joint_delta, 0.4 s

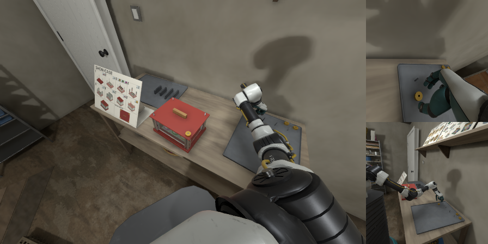R joints 23 49 64 8 -89 84, 374 -708 69, 0 1 -100, -24 -97 -1, 42, tips 15 18 125, 23 76 126, 6 75 125, -10 40 66, -21 39 59. Torso joints 359. Base. Camera 75 -43 637, 58 -30 -76, -45 -89 1

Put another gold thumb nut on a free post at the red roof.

R516487465480509511499t500500500i500500500m500500500r500500500l500500500 B500500500
